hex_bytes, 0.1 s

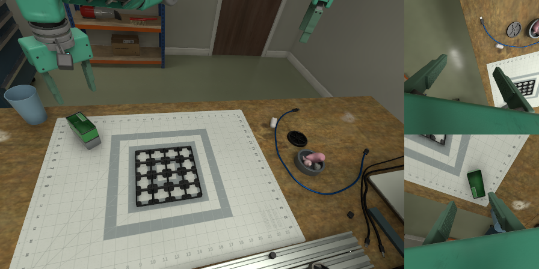R -263 353 410, 0 100 0, -66 0 -75, 70. L 371 230 696, 0 100 0, -31 0 -95, 104. Base. Camera 1414, 11 74 66, 99 -14 0

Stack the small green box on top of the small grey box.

800800800800800800548800800800800800800000800800800
